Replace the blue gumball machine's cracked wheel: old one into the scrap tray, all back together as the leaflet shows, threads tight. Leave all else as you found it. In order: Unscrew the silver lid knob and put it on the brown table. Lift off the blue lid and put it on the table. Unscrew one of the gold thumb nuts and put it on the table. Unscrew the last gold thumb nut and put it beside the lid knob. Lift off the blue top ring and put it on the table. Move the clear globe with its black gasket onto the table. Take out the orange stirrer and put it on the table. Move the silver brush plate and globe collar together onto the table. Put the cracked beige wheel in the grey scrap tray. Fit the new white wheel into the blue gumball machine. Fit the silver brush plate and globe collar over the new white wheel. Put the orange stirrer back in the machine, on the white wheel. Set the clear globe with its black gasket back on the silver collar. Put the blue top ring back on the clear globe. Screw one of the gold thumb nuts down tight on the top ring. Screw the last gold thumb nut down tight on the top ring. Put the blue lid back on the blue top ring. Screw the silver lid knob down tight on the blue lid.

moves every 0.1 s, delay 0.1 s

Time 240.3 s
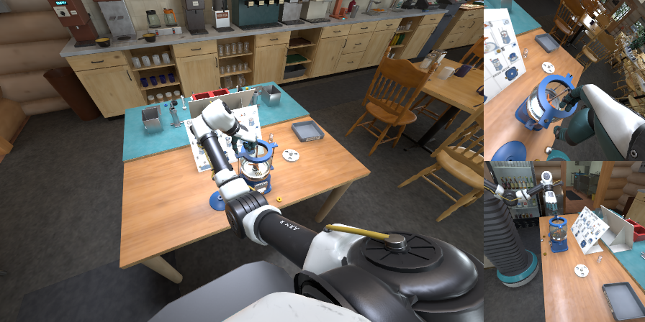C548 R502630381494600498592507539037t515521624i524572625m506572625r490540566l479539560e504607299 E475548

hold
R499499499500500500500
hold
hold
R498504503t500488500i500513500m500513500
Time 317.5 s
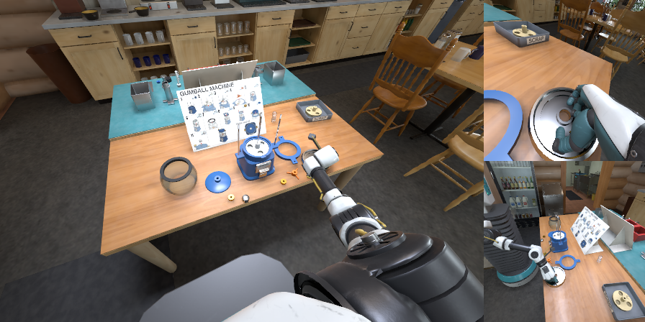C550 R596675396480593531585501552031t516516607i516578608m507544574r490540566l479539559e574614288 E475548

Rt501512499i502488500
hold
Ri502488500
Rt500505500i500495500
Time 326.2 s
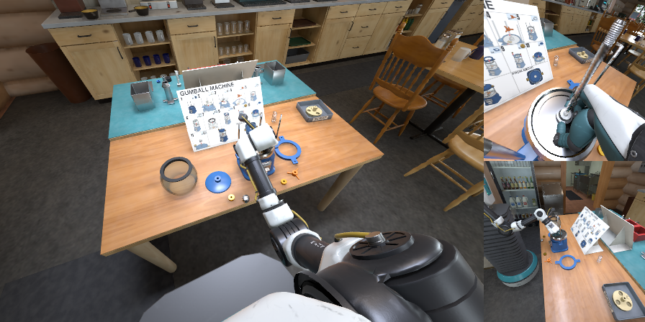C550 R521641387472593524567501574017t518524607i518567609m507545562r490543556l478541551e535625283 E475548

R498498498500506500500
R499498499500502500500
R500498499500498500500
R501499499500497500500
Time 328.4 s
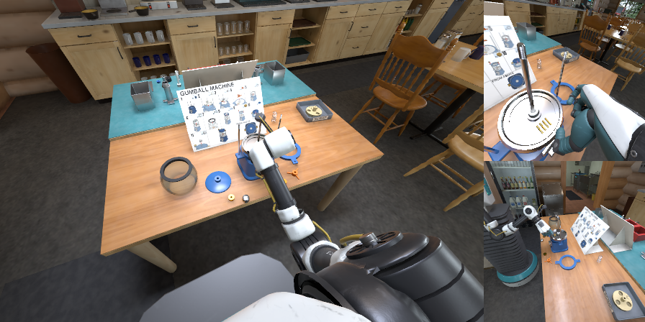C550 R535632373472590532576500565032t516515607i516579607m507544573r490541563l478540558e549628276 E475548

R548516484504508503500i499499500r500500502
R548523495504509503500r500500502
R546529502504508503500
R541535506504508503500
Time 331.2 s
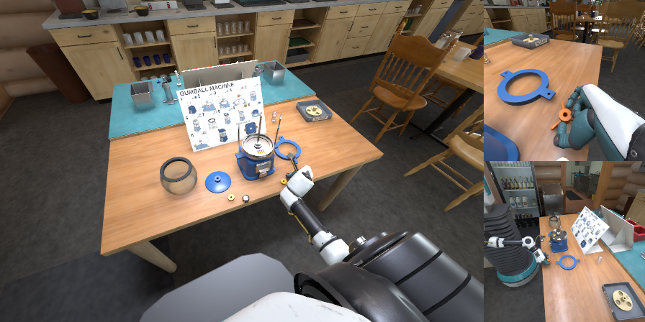C550 R565675375475582551590501544021t517522606i517572607m506544574r490540566l478539559e571626261 E475548

Rl501500500
hold
Rt501511500i501488500
hold
Ri501489500
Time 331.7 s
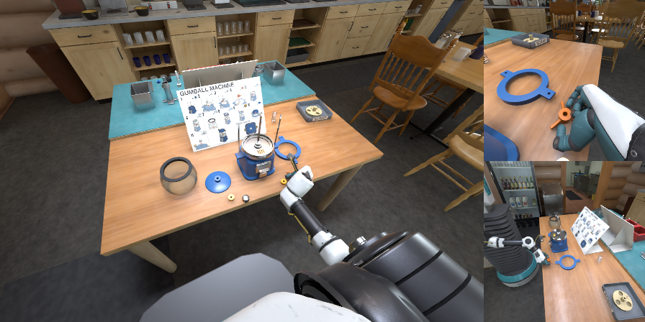C550 R565675375475582551590501544023t517521606i517572608m506544575r490541566l479539559e571626261 E475548

Rt501506500
Rt499496499i500498498m500500499r500500499
Rt499499498i501495496m500500497r500500497l500500497
R500495499t500502497i502492495
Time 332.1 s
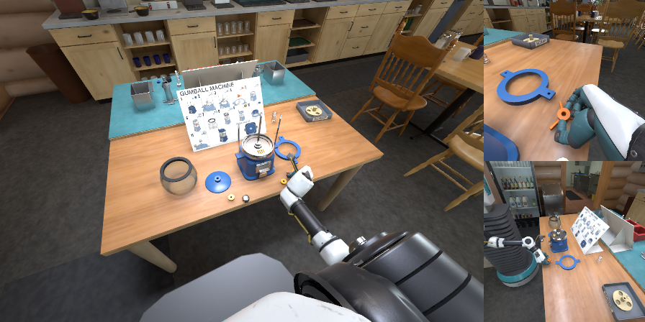C550 R565675375475582551590501544011t517528607i517564609m506544574r490541566l479539559e571626261 E475548

R500487499t501505498i501494498m500500497r500500497
R500479499t501508498i501492498m500500497r500500497l501501498
R499475500m500500497l501501498
R499479499i502490496m500500497r500500497l501501498
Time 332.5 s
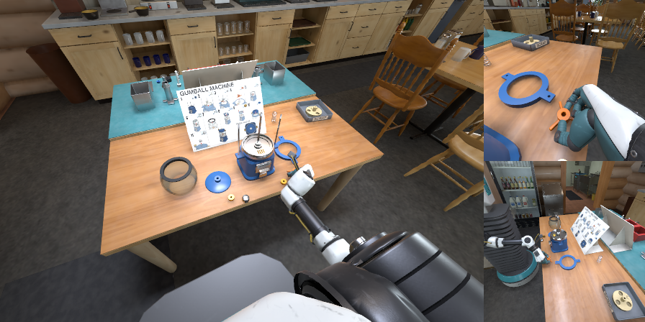C550 R566671375475582552590501543011t518528606i518563608m506544571r490540562l479540556e573625261 E475548

R499487499m500500497r500500497l500500498
R500495499
Rm500500497r500501497l500500498
hold
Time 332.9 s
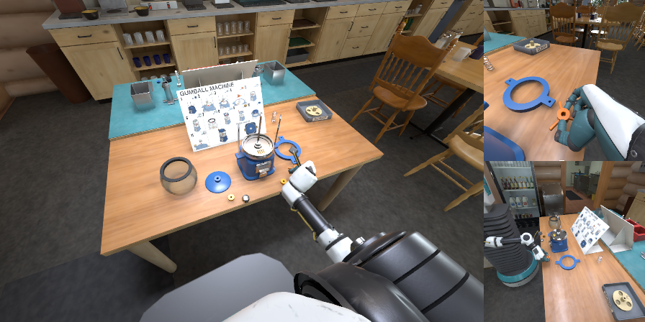C550 R566666375475582551590501543010t518529607i518563608m506544567r490540559l479540554e575624261 E475548

R498497500m500500497l500501498
R496489501
R493478502m500501498r499501499
R489463503500501500500
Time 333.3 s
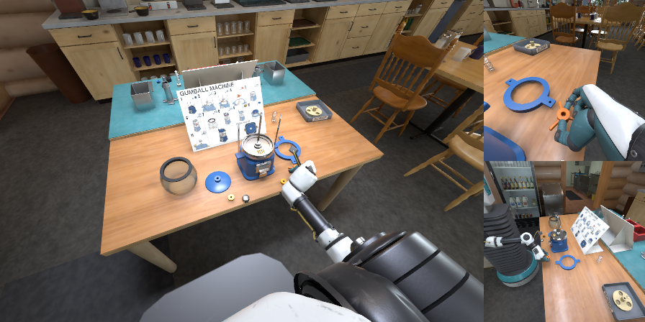C550 R565665375475582551590501543010t518529607i518563609m507544564r490541557l479541552e575624261 E475548

R485453503500502500500
R482446503500502500500
R481443503500502499500
R482442503499502499500
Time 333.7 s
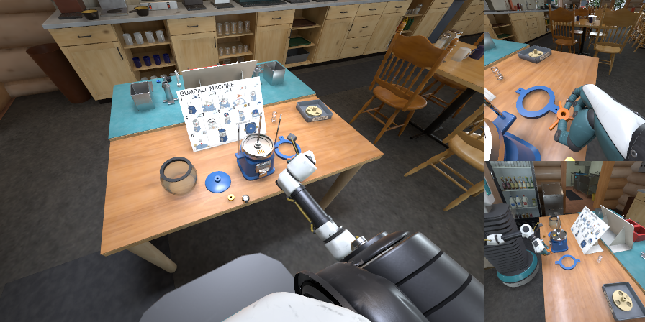C550 R560649377475582552591501542010t518529607i518563609m506545563r490542556l478541551e575623265 E475548

R483442503499502500500
R484441504499502500500
R484441505500502500500
R483441505500502500500
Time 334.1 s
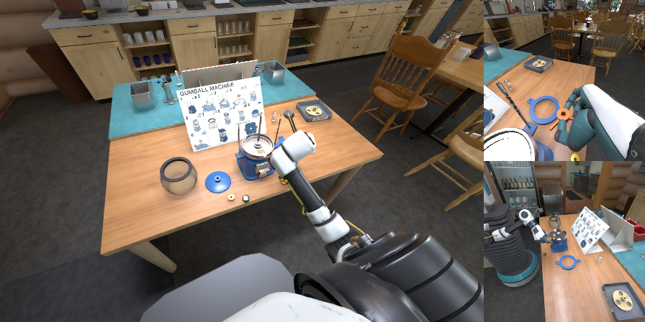C550 R554627378477582552592501539010t518529607i518563609m506545563r490542556l478541551e569622275 E475548

R482442505500503500500
R478443505
R473447507499503500500
R464457509
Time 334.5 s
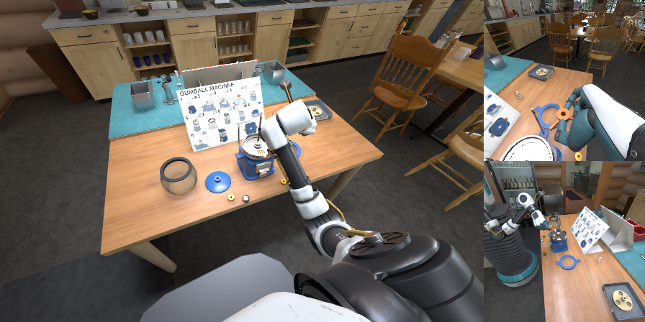C550 R548605380479582553593501536010t518529607i518563609m506545563r490542556l478541551e555620290 E475548

R457470511499503499500
R452485511
R452495510500502500500
R460503508501502500500t500502498i501492496r500501499
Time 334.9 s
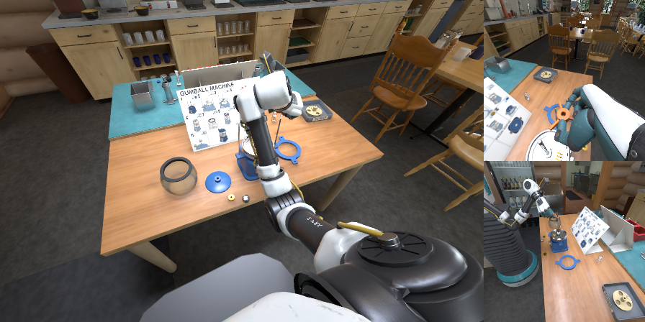C550 R533593384481583552594501533010t518529607i518563609m506545563r490542556l478541551e529614300 E475548

R472505505t499500499i500494498
R485503502m500500501r500501500
hold
Rr500500501l500500501
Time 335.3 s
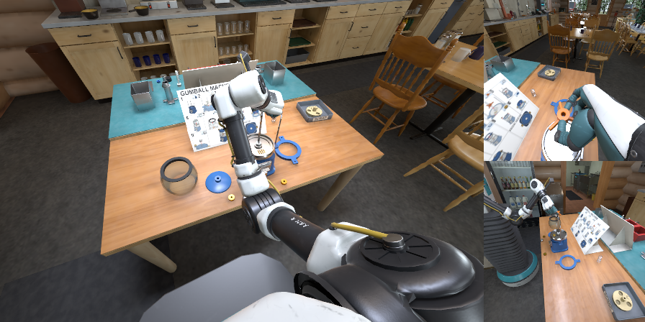C550 R521594387482583553595500531011t518528607i518563609m506545563r490543556l478541551e516611298 E475548

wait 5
R500498498
hold
hold
hold
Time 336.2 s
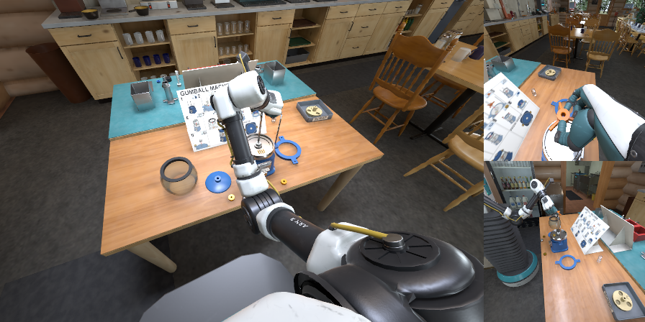C550 R521594387482583553595501531011t517527607i518562609m506545564r490543557l478541552e516612298 E475548

R500502499
R500506499
R500508498
R500507498
R500506498
